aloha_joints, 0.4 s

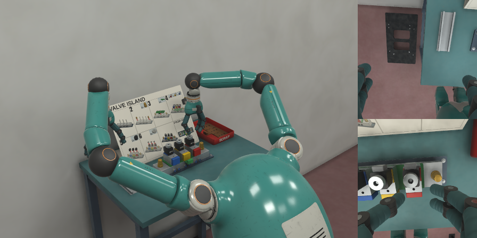R joints 158 59 -103 90 126 -90 149, 514 -110 157, 0 0 -100, -3 -100 0, 35, tips 0 -27 146, 12 26 147, -12 26 147. L joints 169 86 -104 84 -61 115 -57, 470 347 261, 0 0 -100, 0 -100 0, 126, tips 0 75 145, 12 -74 147, -12 -74 147. Torso joints 322. Base. Camera -750 920 1007, 72 -54 -44, -61 -79 -3
[2.945, 1.506, -1.819, 1.468, -1.058, 2.013, -0.992, 1.00, 0.000, 0.075, 0.145, 0.012, -0.074, 0.147, -0.012, -0.074, 0.147, 2.753, 1.038, -1.798, 1.568, 2.192, -1.574, 2.596, 0.28, 0.000, -0.027, 0.146, 0.012, 0.026, 0.147, -0.012, 0.026, 0.147, 0.322, 0.000, 0.000, 0.000]

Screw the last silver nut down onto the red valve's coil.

[2.945, 1.507, -1.819, 1.469, -1.059, 2.013, -0.992, 1.00, 0.000, 0.075, 0.145, 0.012, -0.074, 0.147, -0.012, -0.074, 0.147, 2.774, 1.318, -1.657, 1.860, 2.192, -1.697, 2.699, 0.55, 0.000, -0.044, 0.146, 0.012, 0.043, 0.147, -0.012, 0.043, 0.147, 0.322, 0.000, 0.000, 0.000]
